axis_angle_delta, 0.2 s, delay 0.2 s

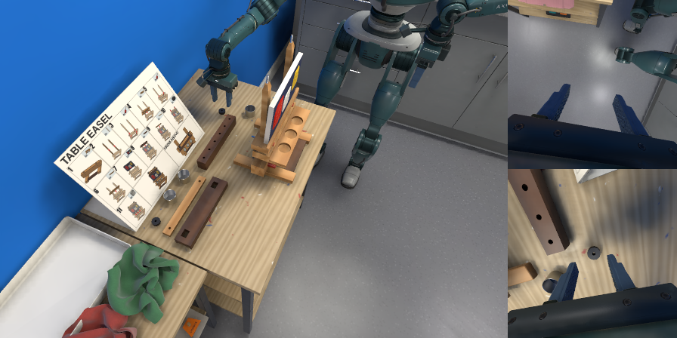R 559 -377 64, 3 1 -100, 5 -100 -1, 48. L 339 191 265, 1 0 -100, -100 -1 -1, 70. Base. Camera 1285 167 921, -50 -28 -82, -50 86 1

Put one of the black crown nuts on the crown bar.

right position: 0.2 -0.3 -0.4; rotation: -0.20 0.97 -0.16 1.9
left rotation: 0.57 0.80 0.21 0.1
base: 0.0 0.0 0.0
